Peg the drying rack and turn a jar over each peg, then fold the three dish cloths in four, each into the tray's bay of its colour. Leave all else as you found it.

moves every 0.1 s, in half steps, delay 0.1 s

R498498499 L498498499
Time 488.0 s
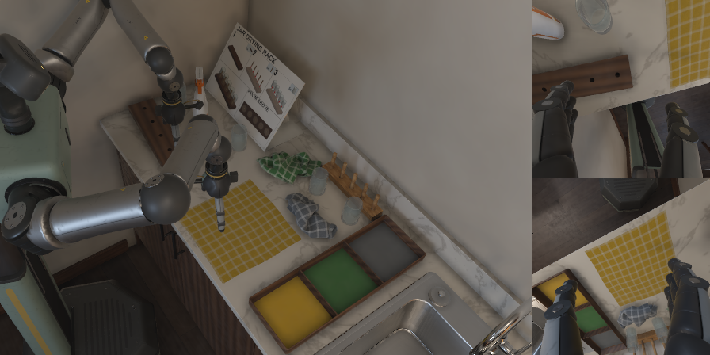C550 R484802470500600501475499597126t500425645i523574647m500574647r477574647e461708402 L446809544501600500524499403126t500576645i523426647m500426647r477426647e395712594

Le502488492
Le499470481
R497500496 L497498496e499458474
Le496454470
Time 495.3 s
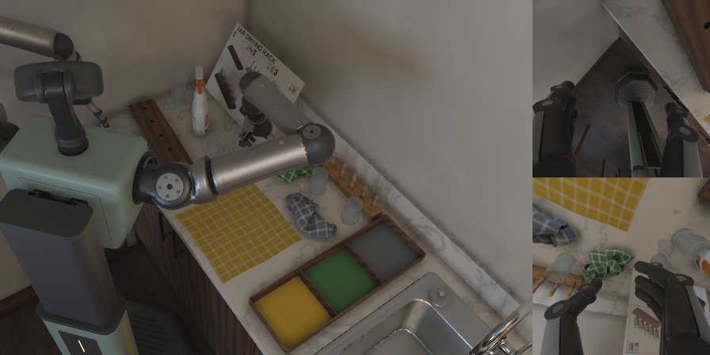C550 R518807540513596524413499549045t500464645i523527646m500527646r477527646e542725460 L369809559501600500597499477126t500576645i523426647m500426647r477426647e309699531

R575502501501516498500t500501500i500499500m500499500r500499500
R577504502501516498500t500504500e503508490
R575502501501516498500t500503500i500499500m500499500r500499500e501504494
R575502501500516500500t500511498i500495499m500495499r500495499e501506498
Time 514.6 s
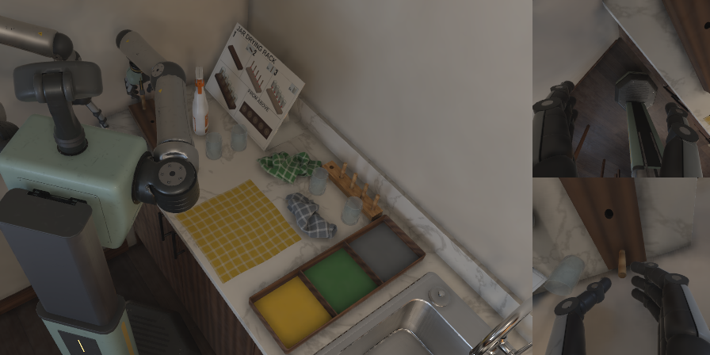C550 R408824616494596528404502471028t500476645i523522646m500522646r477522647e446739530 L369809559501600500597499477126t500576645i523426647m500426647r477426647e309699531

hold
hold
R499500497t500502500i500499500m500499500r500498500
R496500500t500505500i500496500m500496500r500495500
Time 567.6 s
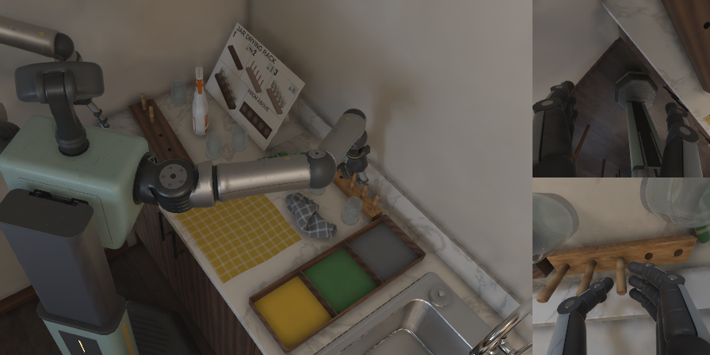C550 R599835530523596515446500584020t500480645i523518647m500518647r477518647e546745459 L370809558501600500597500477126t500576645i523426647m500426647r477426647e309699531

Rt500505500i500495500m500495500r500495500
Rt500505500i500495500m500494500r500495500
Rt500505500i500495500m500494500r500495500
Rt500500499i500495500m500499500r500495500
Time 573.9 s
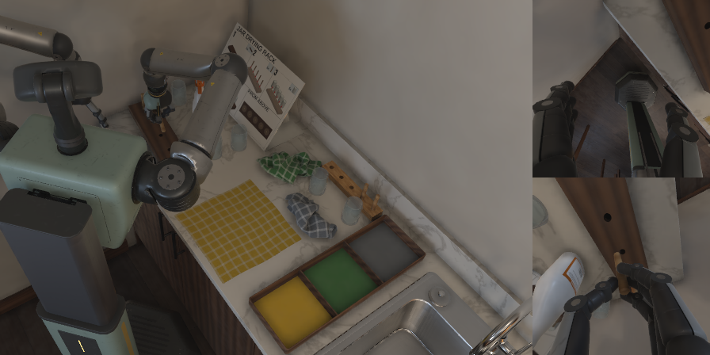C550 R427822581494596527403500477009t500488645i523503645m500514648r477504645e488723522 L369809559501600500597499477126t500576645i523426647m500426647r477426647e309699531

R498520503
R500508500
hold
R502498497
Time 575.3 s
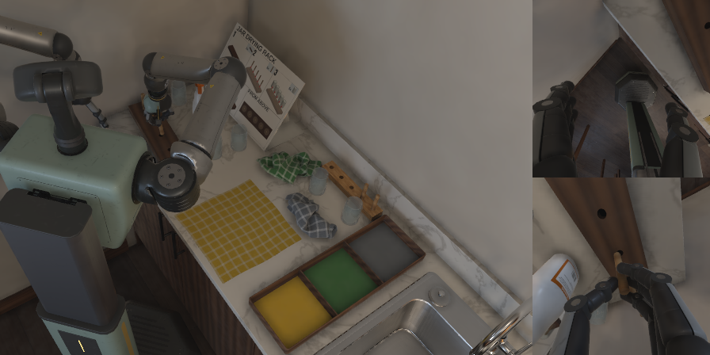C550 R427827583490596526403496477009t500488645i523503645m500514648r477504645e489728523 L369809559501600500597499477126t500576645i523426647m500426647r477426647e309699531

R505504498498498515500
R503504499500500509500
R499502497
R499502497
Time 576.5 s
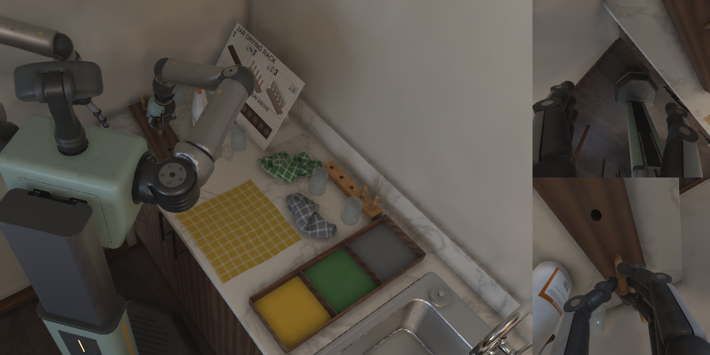C550 R427832583482595525403488477009t500487645i523503645m500513648r477504645e494733523 L369809559501600500597499477126t500576645i523426647m500426647r477426647e309699531

R500510496
R500508496
R501506498
hold
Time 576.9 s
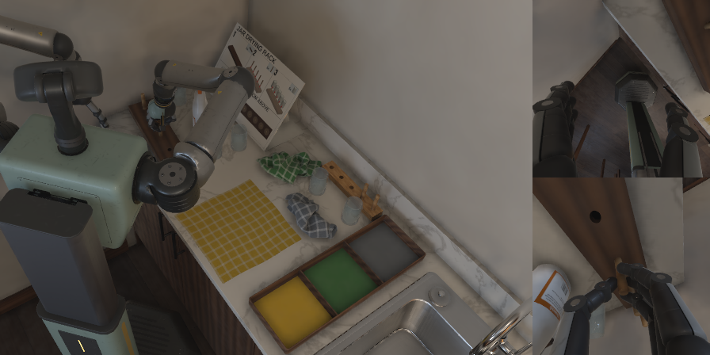C550 R427834583482595525403488477008t500487645i523503645m500513648r477504645e494735523 L369809559501600500597499477126t500576645i523426647m500426647r477426647e309699531

R502502497
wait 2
Rt500503499m500494498
R502500497t500501500m500500501
Rt500499500i500501500m500501500r500501500
hold
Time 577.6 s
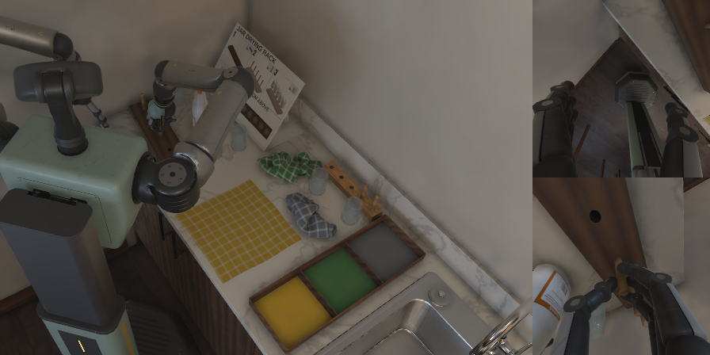C550 R427834583482595525403488477010t500487645i523503645m500514648r477504645e494735523 L369809559501600500597499477126t500576645i523426647m500426647r477426647e309699531

Rt500498500i500502500m500500499r500502500
Ri500502500m500501499r500502500
Rt500494499i500506500m500505499r500506500
Rt500492499i500513501m500507499r500513501
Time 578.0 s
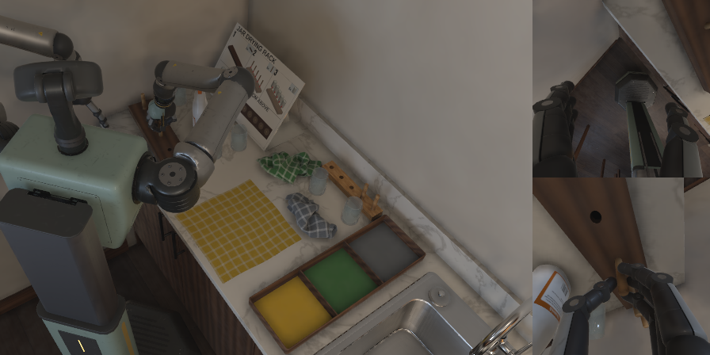C550 R427834583483595525403488477012t500485645i523505645m500515648r477505645e494735523 L369809559501600500597499477126t500576645i523426647m500426647r477426647e309699531

Rt500489500i500516502m500509500r500516502
Rt500492500i500514501m500506500r500513501
Rt500496501m500503500r500508501
Rt500499500i500504500
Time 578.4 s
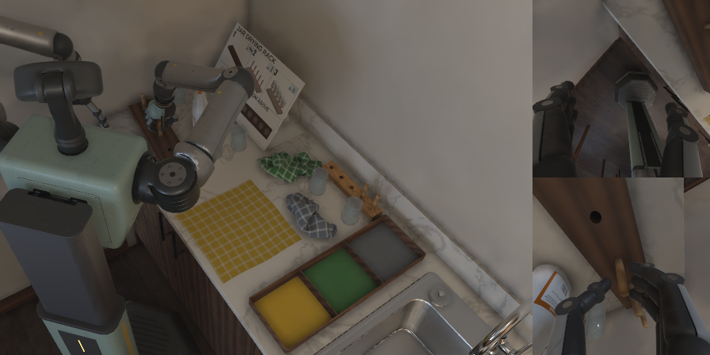C550 R427834583483595525403488477029t500476645i523519646m500523647r477519646e494735523 L369809559501600500597499477126t500576645i523426647m500426647r477426647e309699531

hold
R501496498
hold
R499496497i500501500
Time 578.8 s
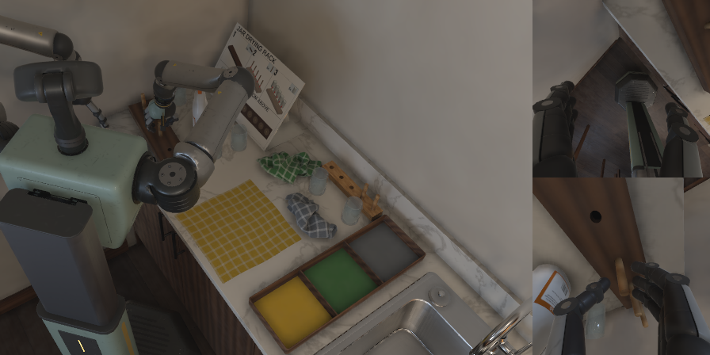C550 R427834583483595525403488477031t500475645i523523646m500524647r477523647e494735523 L369809559501600500597499477126t500576645i523426647m500426647r477426647e309699531

R500492496
R502484497
R502474497
R502466497e497478496
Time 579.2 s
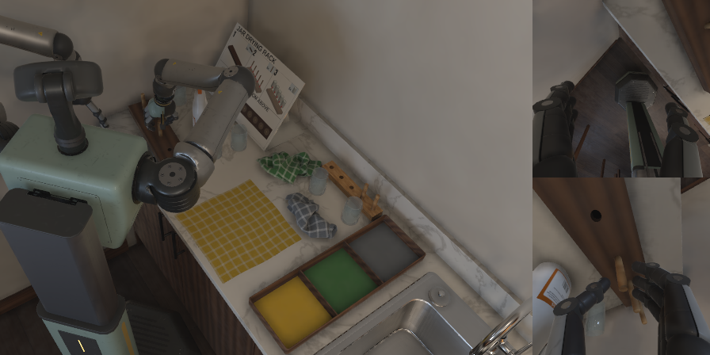C550 R427832583483595525403488477031t500475645i523523646m500524647r477523647e494734523 L369809559501600500597499477126t500576645i523426647m500426647r477426647e309699531

R501456498e496472495
R501446498e499472493
R502456497e498478495
R502478497
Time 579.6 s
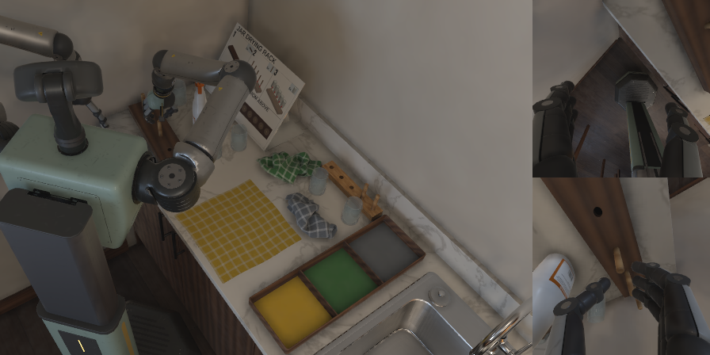C550 R427822583482595525403488477031t500475645i523524646m500524647r477523647e494728521 L369809559501600500597499477126t500576645i523426647m500426647r477426647e309699531

hold
hold
hold
R499500497
R504498493500502500500
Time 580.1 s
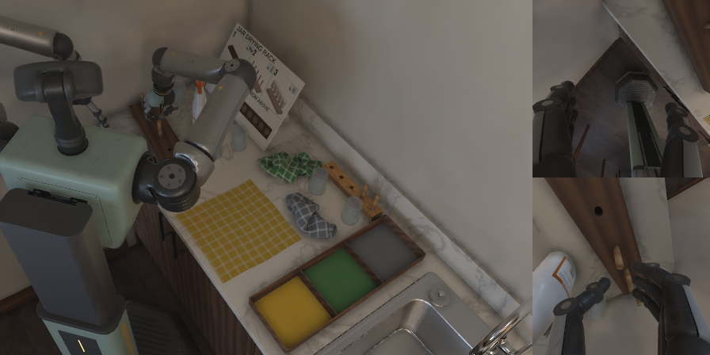C550 R427821583482595525403488477031t500475645i523524646m500524647r477523647e494726521 L369809559501600500597499477126t500576645i523426647m500426647r477426647e309699531

R528490470499506497500
R555482446499510493500
R567480434500512491500
R568478433502514492500
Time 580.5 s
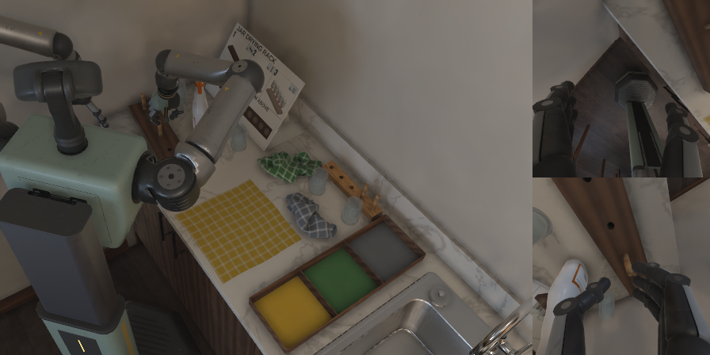C550 R435818576487596526402492482031t500475645i523524646m500524647r477523647e500725518 L369809559501600500597499477126t500576645i523426647m500426647r477426647e309699531

R568478433500514491500e546478459
R568480437500514491500e541474456
R571484443499516493500
R577488449498518495500
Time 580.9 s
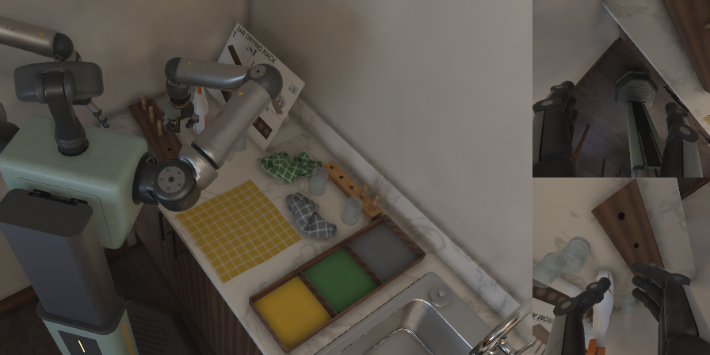C550 R450814562496596528400498493031t500475645i523524646m500524647r477523647e511720508 L369809558501600500597499477126t500576645i523426647m500426647r477426647e309699531

R584492460500520496500
R589494468499522497500
R588498474498524499500e546506448
R589498477500524500500e546508443
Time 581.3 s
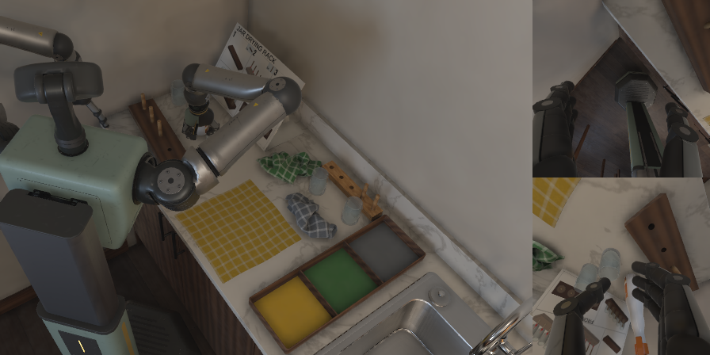C550 R469813554502596528400500508031t500475645i523524646m500524647r477523647e523720496 L369809559501600500597499477126t500576645i523426647m500426647r477426647e309699531

R591498478500524500500e541510443
R589498477498524499500
R588498478500524500500
R588498478501522498500
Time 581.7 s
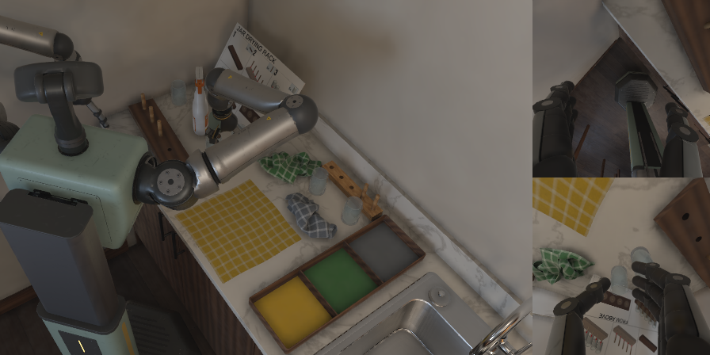C550 R489813550507596527404499527031t500475645i523524646m500524647r477523647e533722483 L369809558501600500597499477126t500576645i523426647m500426647r477426647e309699531

R589498477501522498500
R588498478500524500500
R588498478500524500500e519514451
R586500477499522497500
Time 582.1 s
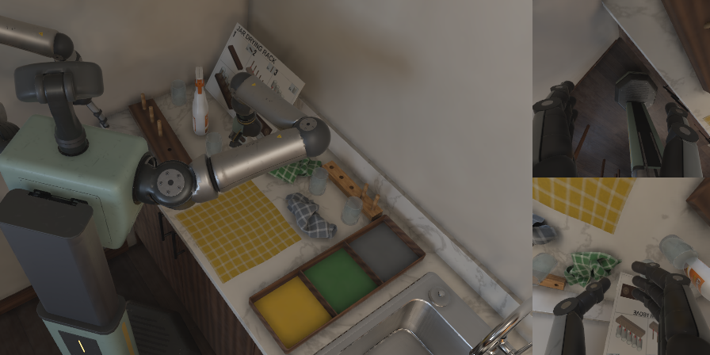C550 R509813545511596525410499543031t500475645i523524646m500524647r477523647e540728470 L369809558501600500597499477126t500576645i523426647m500426647r477426647e309699531

R589500477501522498500
R586502477500518500500
R588504474500518500500
R587504476501516498500
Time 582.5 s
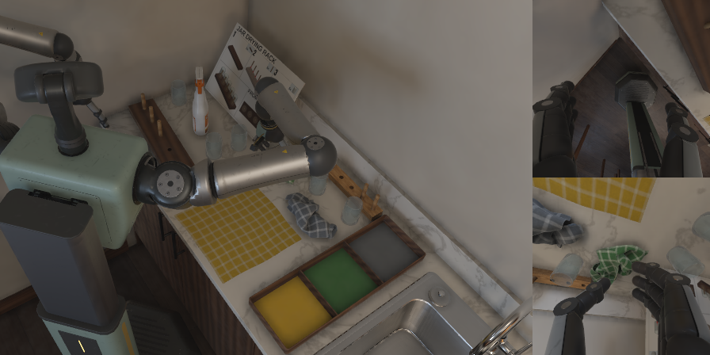C550 R529814540515596523417499556031t500475645i523524646m500524647r477523647e544732458 L369809558501600500597499477126t500576645i523426647m500426647r477426647e309699531

R587504476501516498500
R585504475501516498500
R587504476500516500500e503512474
R587504476498516499500e502506480
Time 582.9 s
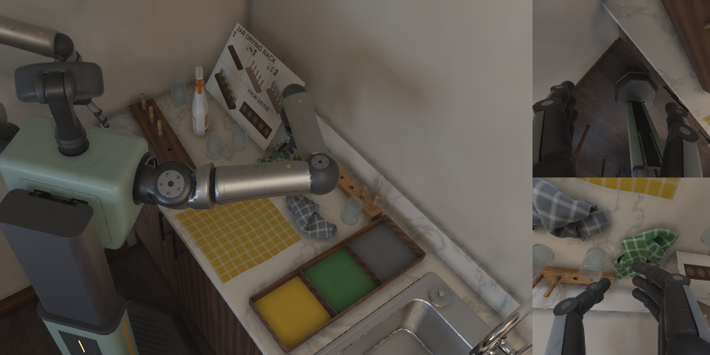C550 R549815535518596521425499566031t500475645i523524646m500524647r477523647e546738449 L369809558501600500597499477126t500576645i523426647m500426647r477426647e309699531

R587502476499516497500e502508485
R585504475501516498500e501510489
R584504476501516498500
R585504475501516498500
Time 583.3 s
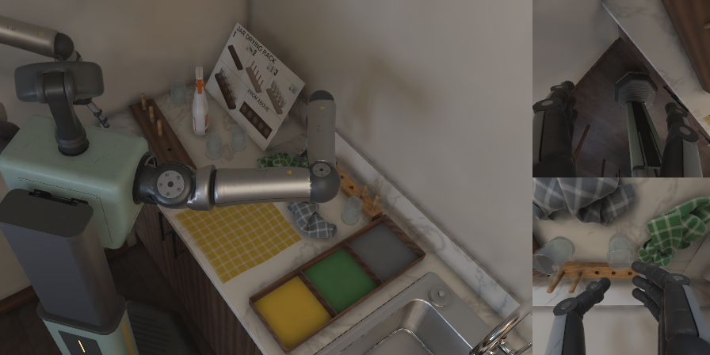C550 R569817529520596519433499575031t500475645i523524646m500524647r477523647e546741445 L370809558501600500597500477126t500576645i523426647m500426647r477426647e309699531

R585504475501518498500
R585504475500518500500
R586504477500516500500
R586506477499516497500
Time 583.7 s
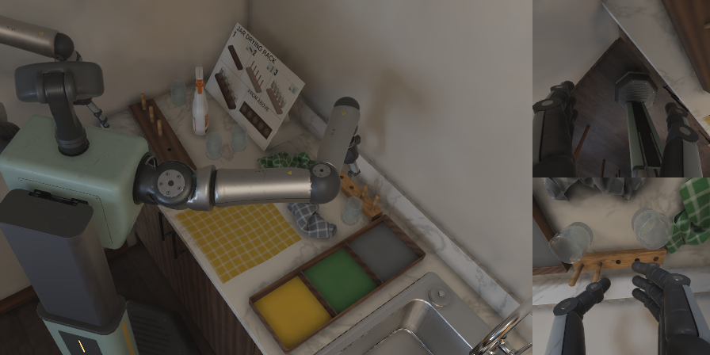C550 R591819523522596515445499583031t500475645i523524646m500524647r477523647e547742446 L370809558501600501597500477126t500576645i523426647m500426647r477426647e309699531

R584514476499516497500
R576526479501514498500
R545536486501508498500
R515540494
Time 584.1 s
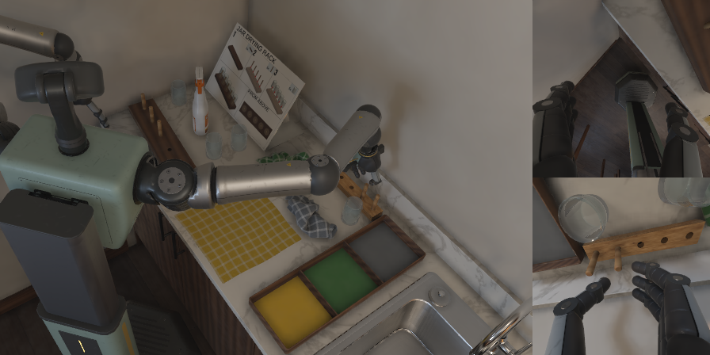C550 R606824519524596513453500588031t500475645i523524646m500524647r477523647e546741451 L370809559501600501597500477126t500576645i523426647m500426647r477426647e309699531

R498534499
R496528500
R497524498
R497520498
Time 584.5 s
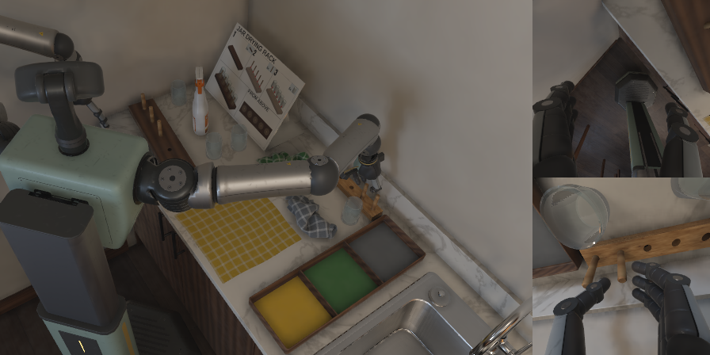C550 R607831519524596513453500588031t500475645i523524646m500524647r477523647e546744453 L369809558501600501597500477126t500576645i523426647m500426647r477426647e309699531

R497516498
R497510498
R497506498
R497502498
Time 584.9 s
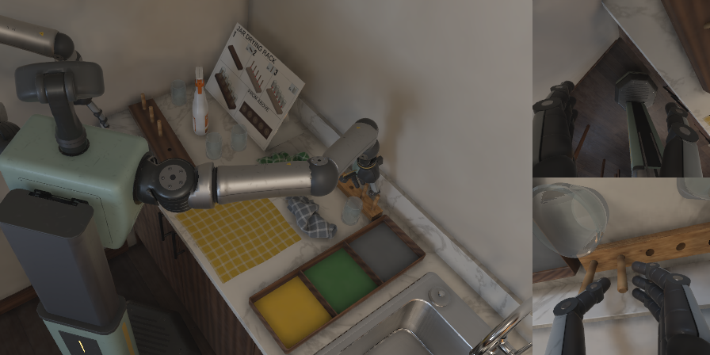C550 R607835519525596513453500588031t500475645i523524646m500524647r477523647e546745453 L370809558501600500597500477126t500576645i523426647m500426647r477426647e309699531

hold
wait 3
R496496500
R493496501
hold
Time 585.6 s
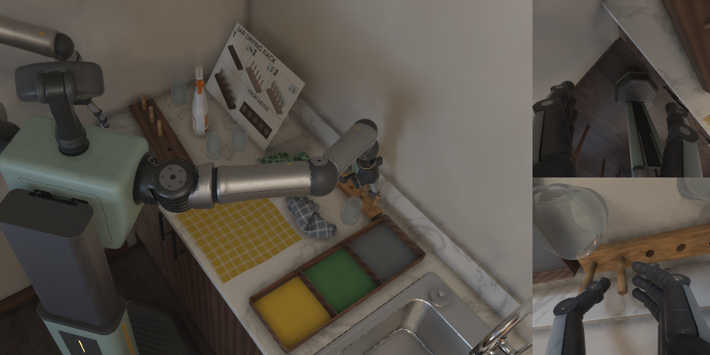C550 R607835519525596513453500588031t500475645i523524646m500524647r477523647e546745453 L370809558501600500597500477126t500576645i523426647m500426647r477426647e309699531

hold
Rt500501500m500498500r500499500
Rt500504500i500496500m500495500r500495500
Rt500505500m500495500
Rt500505500i500496500m500494500r500495500
Rt500505500i500496500m500494500r500495500
